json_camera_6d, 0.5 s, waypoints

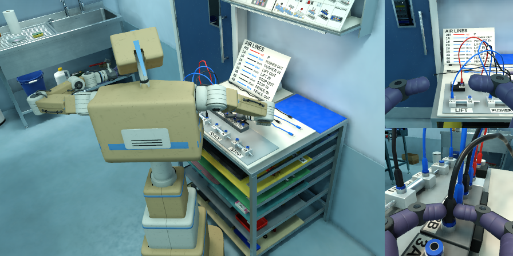R 193 -100 1975, -77 -18 61, 60 -52 61, 6, tips 0 -11 130, 0 12 131. L -334 -324 1861, 82 -33 46, 57 42 -71, 40, tips 0 29 130, 0 -28 130. Base. Camera 1157, -10 -81 -58
{"right": {"position": [0.193, -0.100, 1.975], "rotation": [-0.207, -0.838, -0.505, 0.602, -0.516, 0.609], "gripper": 0.006, "thumb": [0.000, -0.011, 0.130], "index": [0.000, 0.012, 0.131]}, "left": {"position": [-0.334, -0.324, 1.861], "rotation": [-0.036, -0.843, -0.536, 0.566, 0.425, -0.706], "gripper": 0.040, "thumb": [0.000, 0.029, 0.130], "index": [0.000, -0.028, 0.130]}, "base": [0.000, 0.000, 0.000]}

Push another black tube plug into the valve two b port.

{"right": {"position": [0.193, -0.099, 1.974], "rotation": [-0.211, -0.844, -0.493, 0.603, -0.509, 0.614], "gripper": 0.000, "thumb": [0.000, -0.004, 0.126], "index": [0.000, -0.001, 0.123]}, "left": {"position": [-0.333, -0.325, 1.861], "rotation": [-0.035, -0.844, -0.536, 0.567, 0.425, -0.706], "gripper": 0.040, "thumb": [0.000, 0.029, 0.130], "index": [0.000, -0.028, 0.130]}, "base": [0.000, 0.000, 0.001]}
